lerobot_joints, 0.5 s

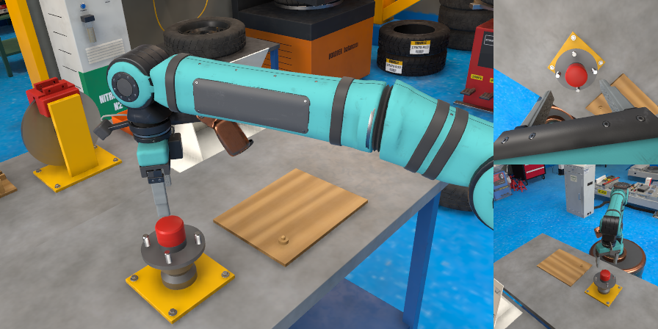R joints -35 21 65 0 94 150, 723 455 215, 0 0 -100, 90 -43 0, 84. Camera 31 674 689, 75 -43 -51, -53 -85 -7
{"j1.pos": -34.6, "j2.pos": 21.0, "j3.pos": 64.8, "j4.pos": -0.1, "j5.pos": 93.7, "j6.pos": 150.0, "grip.pos": 77}

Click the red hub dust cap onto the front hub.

{"done": true}
